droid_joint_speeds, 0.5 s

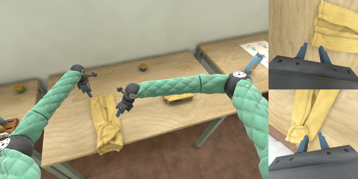R joints 77 30 -97 101 -96 56 32, 734 58 886, -1 41 -91, 60 -73 -33, 35. L joints 68 31 -73 66 78 -84 -57, 960 222 872, -5 -14 -99, -100 0 5, 40. Torso joints 754. Base. Camera 219 112 1725, 62 -18 -77, -28 -96 0

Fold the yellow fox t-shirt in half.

[0.04, -0.13, 0.02, -0.39, 0.24, 0.16, -0.96, 0.64, 0.00, 0.00, 0.00, 0.00, 0.00, 0.00, 0.00, 0.63, 0.001, 0.000, 0.000, 0.000]
